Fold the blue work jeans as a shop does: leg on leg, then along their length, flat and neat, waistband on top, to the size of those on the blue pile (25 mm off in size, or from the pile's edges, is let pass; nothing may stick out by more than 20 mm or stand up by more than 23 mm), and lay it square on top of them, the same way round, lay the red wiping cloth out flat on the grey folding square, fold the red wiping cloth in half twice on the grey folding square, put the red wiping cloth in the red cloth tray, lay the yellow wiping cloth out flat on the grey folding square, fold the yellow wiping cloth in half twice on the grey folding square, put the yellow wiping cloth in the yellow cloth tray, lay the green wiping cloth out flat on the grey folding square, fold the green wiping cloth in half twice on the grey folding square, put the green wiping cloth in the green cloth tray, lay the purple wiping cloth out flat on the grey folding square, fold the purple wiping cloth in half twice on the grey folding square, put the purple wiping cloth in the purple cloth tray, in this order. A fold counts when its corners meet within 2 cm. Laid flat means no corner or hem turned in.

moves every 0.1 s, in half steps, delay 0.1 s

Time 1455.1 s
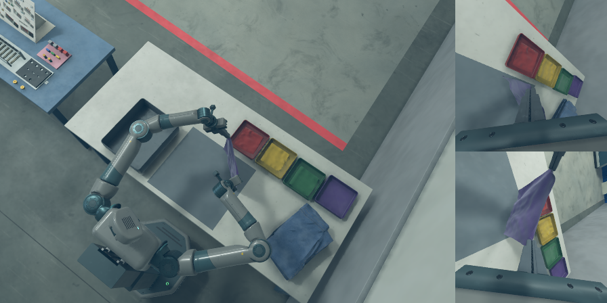C570 R536972382538582544577446534002e554912280 L521973446552585492586448501002e404927431

hold
hold
hold
hold
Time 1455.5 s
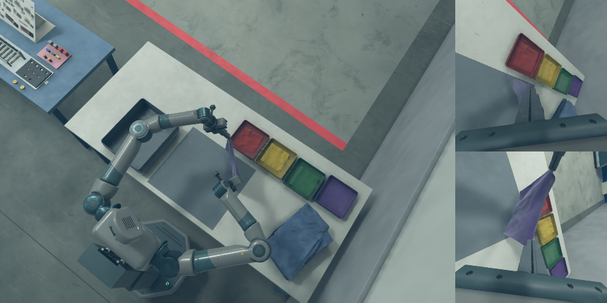C570 R536972382538582544577446534002e554912280 L521974446552585492586448502002e403927431

hold
hold
hold
hold
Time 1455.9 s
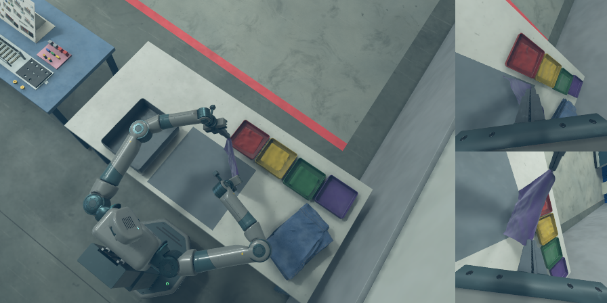C570 R536972382538582544577446534002e554912280 L521974446552585492586448502002e403927431

hold
hold
hold
hold
hold
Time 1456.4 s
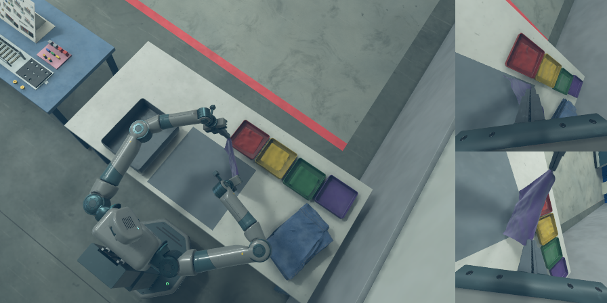C570 R536972382538582544577446534002e554912280 L521974446552585492586448502002e403927431

hold
hold
hold
hold
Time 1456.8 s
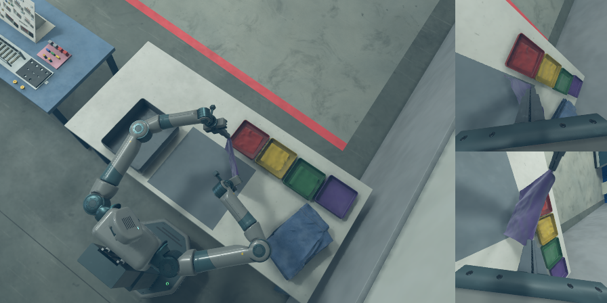C570 R536972382538582544577446534002e554912280 L521974446552585492586448502002e403927431

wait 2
R490498499 L489500498
R459506492e494492519 L456508489500500500500e461500519
R419516482499500501500 L416520480500500503500
R378536473497498503500 L376536473499504504500
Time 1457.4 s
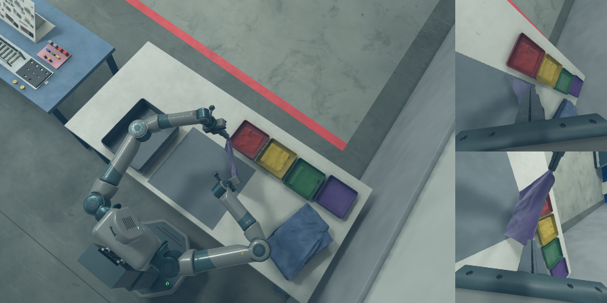C570 R534973382538582544577446534002e554912281 L519974446552585492586448502002e402927432

R353554468495494506500 L348556467496508507500
R343584465495490506500 L340582465498514509500
R344608463492488506500e477530617 L340608462498516511500e367550536
R351634461489484503500 L350630460499522510500
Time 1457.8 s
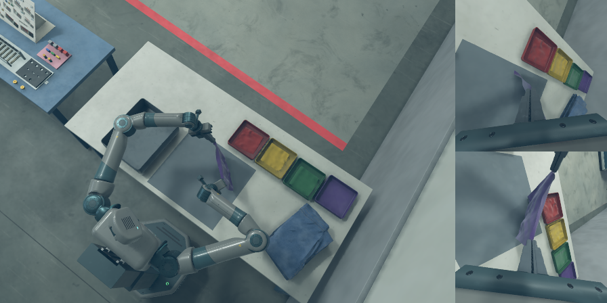C570 R512982378535583543577449537002e551911291 L497983441549587491587451498002e382929440

R362646464485480502500 L359642461502526510500
R381642467483478501500 L378638467503528508500e410568513
R401628472484478499500 L398626475505528507500
R421606477486478498500 L420604481504526504500
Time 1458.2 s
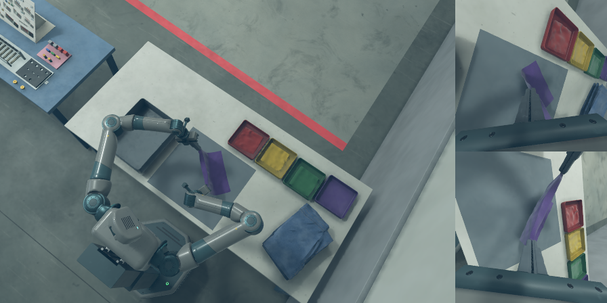C570 R491999373530587540573452549002e546920312 L476999436543589486588455486002e363939444

R434592480487478499500e468562568 L436590485504524504500
R446578485487480499500 L446576485504522504500
R453570487489480498500 L450566487506522503500
R454564488489480498500 L453560487506522503500e477524498
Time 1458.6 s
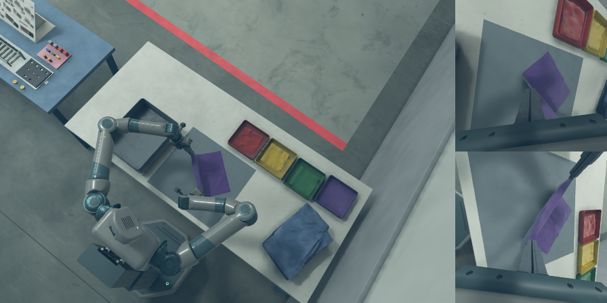C570 R481999370526589537567455560002e541931325 L466999434539590483587457474002e355947444

R454562488491480498500 L453558487507520501500
R453558489491482498500 L455552486507520501500
R457554488491484498500 L460546488507518501500
R464542489493486499500 L467536489506514503500
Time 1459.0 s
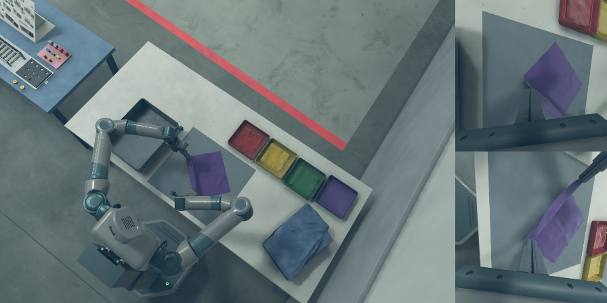C570 R474999369524591535559458568002e536938332 L459999433537591482583459463002e350950443

R471530490496490499500 L474528490504510501500
R483518492 L483516492
L491508495501504501500
R497502497500498500500
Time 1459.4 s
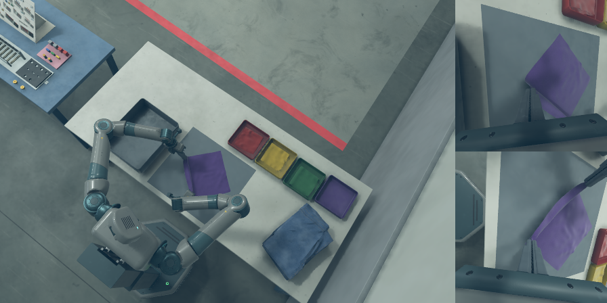C570 R470999368523591534555459573002e533943337 L454999432535592482581460458002e347953443

hold
hold
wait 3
R501498496 L501496496
R504498496 L504496496
